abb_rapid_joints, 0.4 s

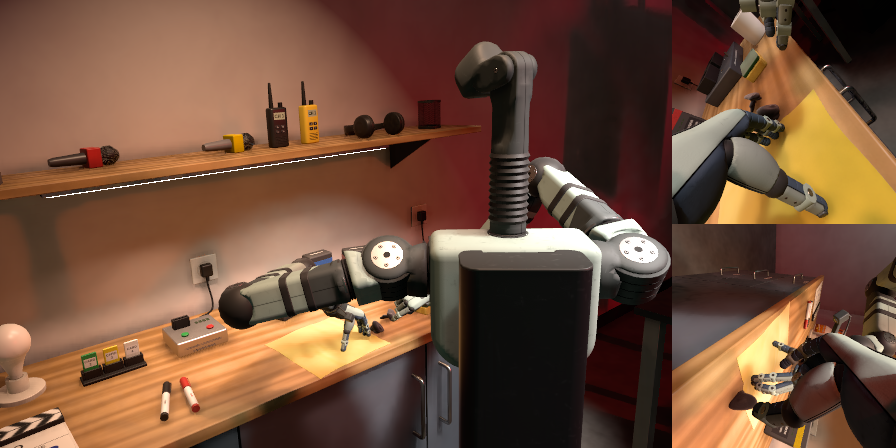R joints 121 -17 32 98 -32 -2 -121, 380 208 937, 43 53 -73, -77 64 1, 31, tips 12 9 104, 13 70 105, 5 37 63, -8 34 55. L joints 131 108 41 129 51 8 -104, 357 332 874, 2 -1 -100, -85 53 -2, 81, tips 13 8 104, 18 -89 104, 4 -89 106, -11 -89 102. Torso joints 743. Camera -874 138 1514, 95 18 -25, 17 -98 -6
T_ROB_R: MoveAbsJ [120.6,-16.7,31.6,97.6,-32.0,-1.9,-120.9], vmax, fine, tool0;
T_ROB_R: g_MoveTo 31.3;
T_ROB_R: Set_thumb [12.4,9.2,104.3];
T_ROB_R: Set_index [12.6,69.8,105.2];
T_ROB_R: Set_middle [5.3,36.5,62.5];
T_ROB_R: Set_ring [-8.4,33.6,55.5];
T_ROB_L: MoveAbsJ [131.3,107.7,40.5,128.7,51.3,8.3,-104.1], vmax, fine, tool0;
T_ROB_L: g_MoveTo 80.6;
T_ROB_L: Set_thumb [13.2,8.4,104.0];
T_ROB_L: Set_index [17.7,-88.6,104.4];
T_ROB_L: Set_middle [3.8,-89.3,105.9];
T_ROB_L: Set_ring [-10.5,-89.3,102.1];
Set_torso [743.2];

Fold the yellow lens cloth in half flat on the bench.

T_ROB_R: MoveAbsJ [115.6,-9.8,40.2,98.5,-20.8,-4.2,-127.5], vmax, fine, tool0;
T_ROB_R: g_MoveTo 31.6;
T_ROB_R: Set_thumb [12.1,8.7,104.5];
T_ROB_R: Set_index [12.7,69.5,105.1];
T_ROB_R: Set_middle [5.3,36.2,62.8];
T_ROB_R: Set_ring [-7.7,33.6,55.6];
T_ROB_L: MoveAbsJ [131.7,108.0,45.9,130.0,56.1,6.1,-101.1], vmax, fine, tool0;
T_ROB_L: g_MoveTo 54.5;
T_ROB_L: Set_thumb [12.9,-7.3,104.9];
T_ROB_L: Set_index [17.6,-71.8,105.6];
T_ROB_L: Set_middle [3.7,-71.9,105.2];
T_ROB_L: Set_ring [-10.5,-72.3,102.1];
Set_torso [744.2];
